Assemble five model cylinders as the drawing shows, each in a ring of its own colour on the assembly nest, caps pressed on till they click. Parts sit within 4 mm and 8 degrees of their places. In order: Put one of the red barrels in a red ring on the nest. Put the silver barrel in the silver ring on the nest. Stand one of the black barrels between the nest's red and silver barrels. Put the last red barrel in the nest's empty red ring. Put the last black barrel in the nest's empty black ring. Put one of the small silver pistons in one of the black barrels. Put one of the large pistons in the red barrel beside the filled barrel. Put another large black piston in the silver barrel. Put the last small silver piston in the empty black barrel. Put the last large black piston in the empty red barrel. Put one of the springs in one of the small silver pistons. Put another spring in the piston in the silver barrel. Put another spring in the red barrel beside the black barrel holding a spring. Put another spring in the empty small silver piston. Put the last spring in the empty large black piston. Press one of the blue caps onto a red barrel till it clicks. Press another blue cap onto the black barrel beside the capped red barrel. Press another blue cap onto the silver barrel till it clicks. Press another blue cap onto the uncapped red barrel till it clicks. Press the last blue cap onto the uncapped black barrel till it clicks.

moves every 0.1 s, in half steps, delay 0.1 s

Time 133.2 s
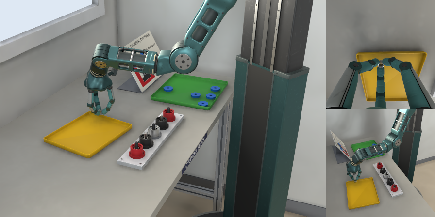C526 R444678601500600500546500411010t500488652i512507652m489507652e516619577

R593464500499506499500
R605470500500506500500
R609472501500508500500
R609476501499508499500
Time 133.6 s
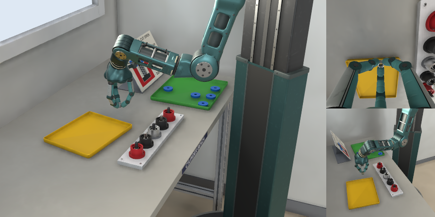C526 R463671601499600500542501409010t500488652i512507652m489507652e533625575

R610480500500508497500
R610486500500506497500
R610488500499506499500
R602494500500506500500
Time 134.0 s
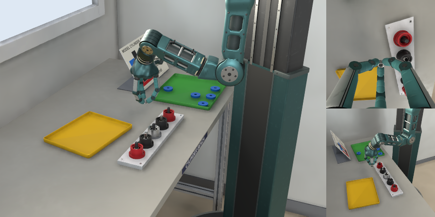C526 R486667600500600500538500407010t500488652i512507652m489507652e552627572

R589500498501506499500
R565510500
R541514501499504499500
R520512500
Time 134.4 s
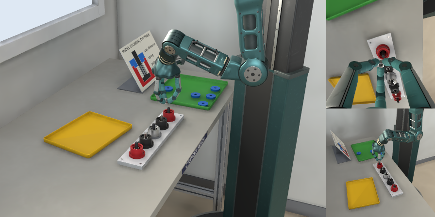C526 R503667600500600500534500406010t500488652i512507652m489507652e570625568

hold
hold
hold
R501508501
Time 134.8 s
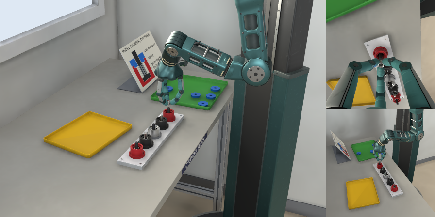C526 R504668600500600499533500406010t500488652i512507652m489507652e572625567

R500518503
R501522501
R500522500i489493493m509495495
R500524500
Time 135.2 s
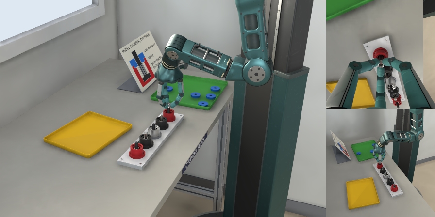C526 R504672600500600499533499406010t500488652i512507652m489507652e573625567

R500524500
R500516500
R500506500
hold
